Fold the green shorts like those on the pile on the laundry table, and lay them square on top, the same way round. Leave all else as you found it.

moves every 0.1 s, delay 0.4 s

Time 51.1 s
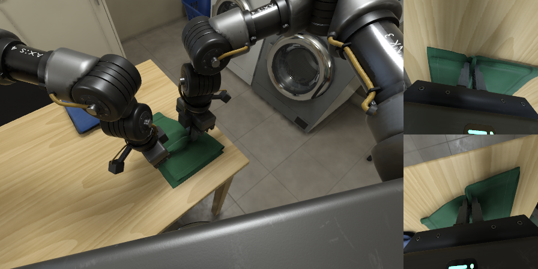C558 R496631327488599491563500423007e560541344 L475631310512599510436500577009e411542313 E488558

hold
R501504500 L500503500
hold
hold
R501503500
hold
hold
hold
hold
hold
hold
hold
hold
R501504500
hold
hold
R501503500
hold
hold
hold
hold
hold
hold
hold
hold
R501504500
hold
R501503500
hold
hold
hold
hold
hold
hold
hold
hold
hold
R501504500
hold
hold
R501503500
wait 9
R501504500
hold
R501503500
hold
hold
R501503500499500500500
L500502500499501500500
R501501500 L500499500
R501497500 L500496501
R500491500 L500490501
R500484501 L499484501
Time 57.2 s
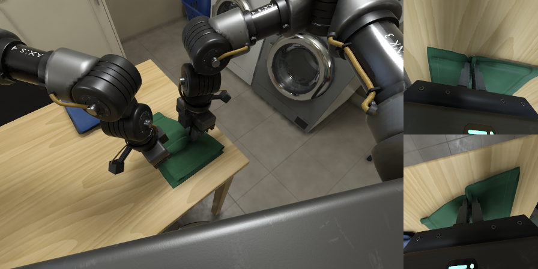C558 R496631327488599490563500423007e560541344 L475631310512599510437500577007e411542313 E488558

R498478501 L498478500
R497474501 L497475500
R496470502 L496471502
R496468502501500501500 L495468503501499501500
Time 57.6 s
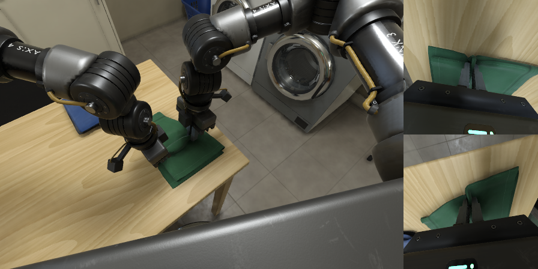C558 R496630327488599490563500423007e561540344 L475630310512599509437500578007e411540312 E488558

R494466502 L494465503502499502500e498463491
R493465503502500502500 L493463503503500502500e499452486
R491465505503500502500 L492463504503500502500e498455484
R490465506504500503500 L490464505503500503500e496462483
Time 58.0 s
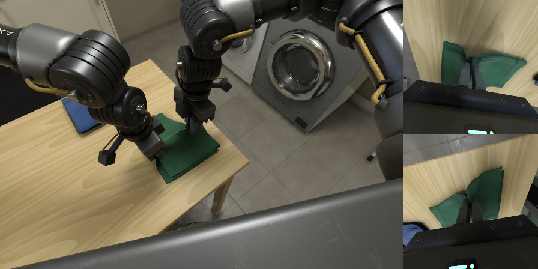C558 R495620328488599490563500423007e561533343 L474620310512599510437500578007e409532311 E488558

R487464507504500503500 L488466507503500503500e494469483
R486465508504500503500 L486467508504500503500
R485469509504500503500 L484470509504500503500
R484474508504500503500 L482474508504500504500
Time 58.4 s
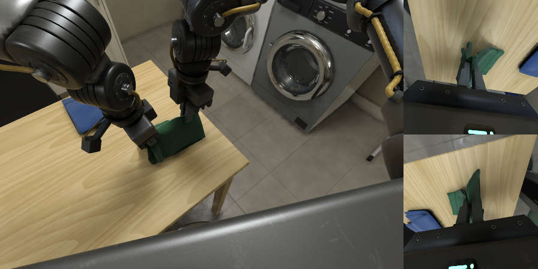C558 R492608329486599492563503423007e561525341 L471607311509599513437496577007e408517306 E488558

R484480507504500503500e494485494 L484480508504500504500e495478484
R486485506504500503500 L487485507504500503500e500476484
R492492504 L493491504503500502500e501483489
L497496501e501493495
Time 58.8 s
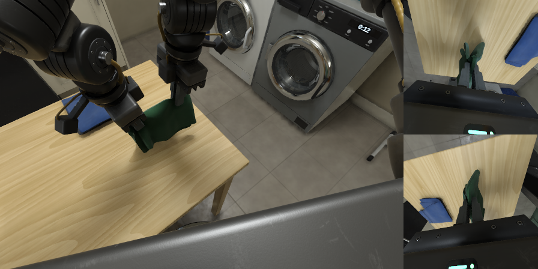C558 R487594332482598498563510423007e560516338 L466594314506598518437490577007e404505299 E488558

R500500500501500501500
hold
hold
hold
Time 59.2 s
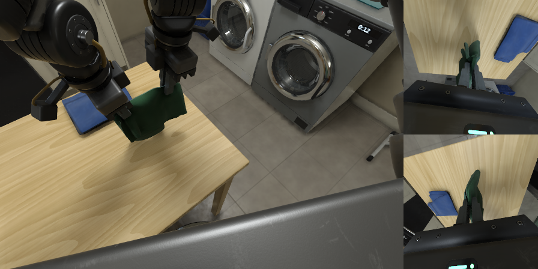C558 R482588334478598502563516424007e558511336 L461587317502597523438483577007e403498293 E488558

hold
hold
hold
hold
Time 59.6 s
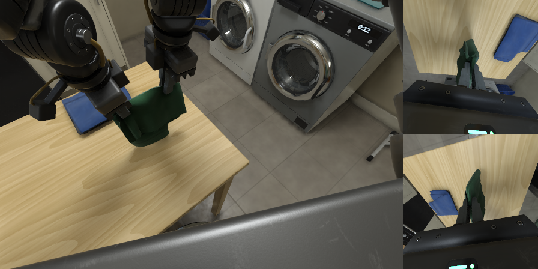C558 R482587334477597503562517424007e558511336 L461587317502597523438483577007e403497293 E488558

hold
hold
hold
hold
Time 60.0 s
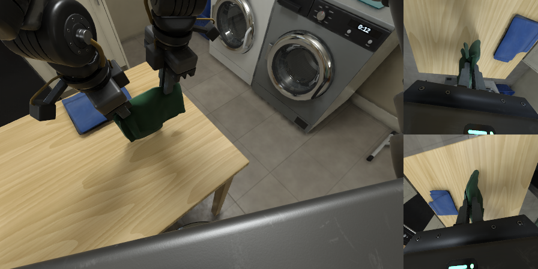C558 R482588334477597503562517424007e558511336 L461587317502597523438483577007e403497293 E488558

hold
hold
hold
hold
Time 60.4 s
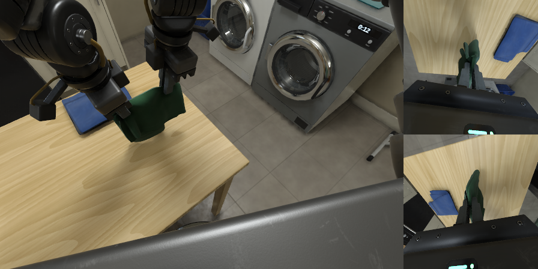C558 R482588334477597503562517424007e558511336 L461587317502597523438483577007e403497293 E488558

hold
hold
hold
hold
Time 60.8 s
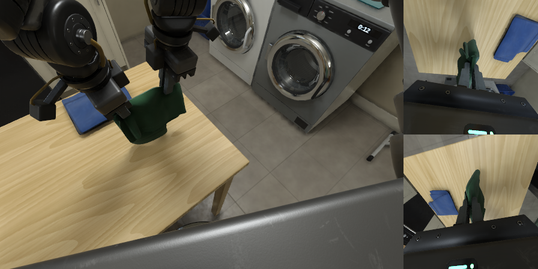C558 R482588334477597503562517424007e558511336 L461587317502597523438483577007e403497293 E488558

hold
hold
hold
hold
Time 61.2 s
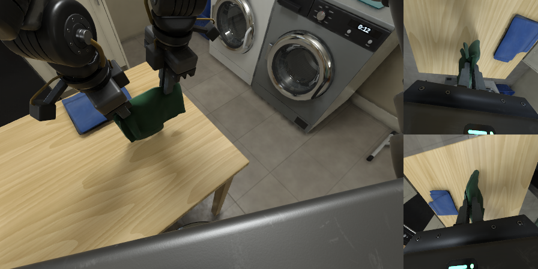C558 R482588334477597503562517424007e558511336 L461587317502597523438483577007e403497293 E488558

hold
R496498503501500501500 L496498502501500501500
R491496506502500502500 L491496504502500502500
R487495508503500502500 L486495507503500503500
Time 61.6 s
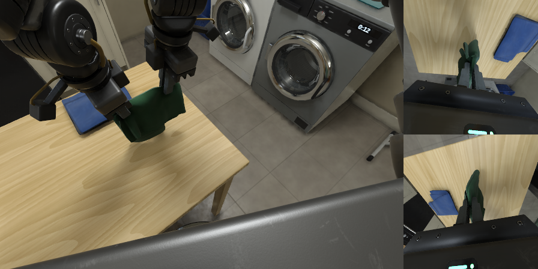C558 R482588334477597503562517424007e558511336 L461587317502597523438483577007e403497293 E488558

R484494508503500502500 L484495509504500503500
R482494510504500503500 L482494511504499503500
R480494512505500504500 L481493512505500504500e495491490
R478495514505500505500 L478494513505500504500e496486486
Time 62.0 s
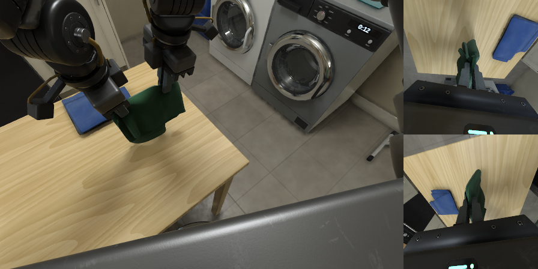C558 R480587335476597504562518424007e558511336 L459587318501597524438482577007e402497292 E488558

R477496514506500505500 L476495514506500505500e494489487
R475497515506500505500 L474495515506500505500e491497491
R473497517506500505500 L473496517506500505500e489501494
R471496518506501505500 L471497519506500505500
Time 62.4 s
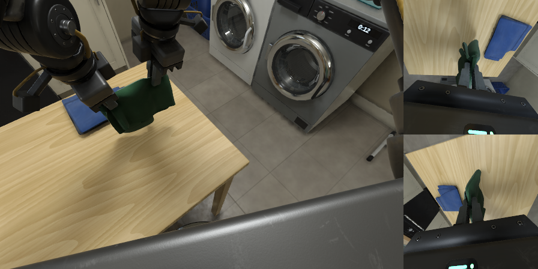C558 R474585339473596509562524425007e554511335 L452585322497596529439475575007e400496290 E488558

R470497518507501505500 L470497520507500506500
R469498518507500506500 L470498519508500506500
R469499519508500506500 L469498518508500506500
R469500519508500506500 L468499519508499506500
